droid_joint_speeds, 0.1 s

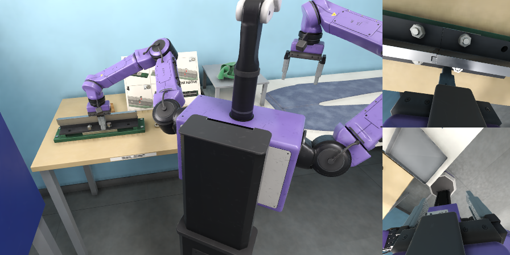R joints 158 38 69 106 101 126 -162, 336 -124 1169, 0 0 -100, 0 -100 0, 94. L joints 123 22 -82 105 85 -75 -63, 163 664 860, 0 0 -100, 58 -82 0, 0. Torso joints 653. Base. Camera -576 -134 1527, 75 35 -56, 42 -91 -1

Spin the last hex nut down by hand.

[0.00, -0.01, 0.00, 0.00, 0.00, 0.00, 0.00, 0.00, 0.02, -0.39, 0.09, 0.38, 0.02, 0.08, 0.01, 0.99, 0.000, 0.000, 0.000, 0.00]
